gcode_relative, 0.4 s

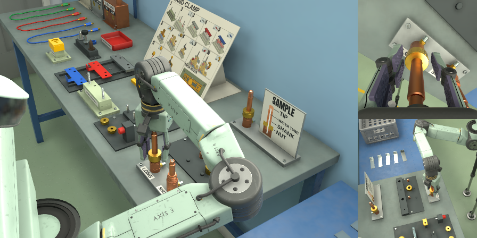R 522 326 936, 0 0 -100, 77 -63 0, 45. Base. Camera 283 -483 1633, 29 77 -57, 94 -35 1

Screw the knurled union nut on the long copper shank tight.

G91 G1 X-0.3 Y0.2 Z0.0 A0.0 B0.0 C-22.3 S2.1
